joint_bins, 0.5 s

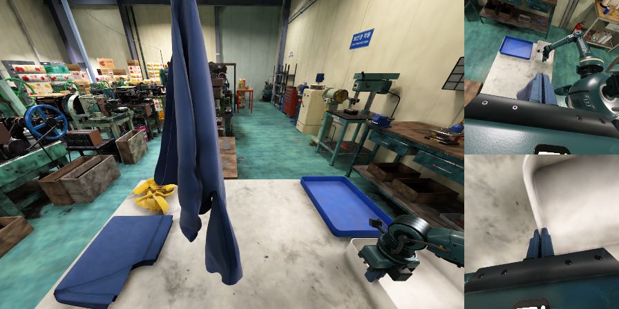R joints 72 82 -98 108 -101 66 29, 358 -418 72, 0 0 -100, 1 -100 0, 3. L joints 141 23 -93 44 -23 101 -39, 422 85 743, 0 -77 -64, -100 0 0, 3. Torso joints 455. Base. Head 0 28. Camera 121 0 611, 88 0 -47, 0 -100 0

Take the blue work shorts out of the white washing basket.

128 128 128 127 128 127 127 90 128 128 128 128 128 128 128 0 128 128 128 128 128 128
